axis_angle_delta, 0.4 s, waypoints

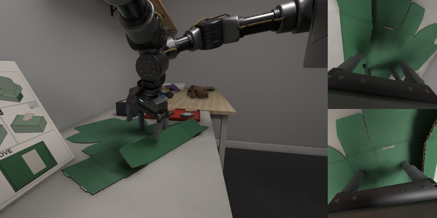R 585 -24 815, 0 0 -100, -99 15 0, 108. L 555 86 867, 32 -19 -93, 94 -9 34, 109. Base. Camera 227 538 1052, 47 -85 -22, -87 -49 1

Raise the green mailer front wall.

right position: -0.1 0.0 -1.0; rotation: -0.49 0.26 0.83 0.5; gripper: 11.0
left position: 0.8 0.0 -2.0; rotation: -0.26 -0.96 0.12 1.8; gripper: 11.0
base: 0.0 0.0 0.0
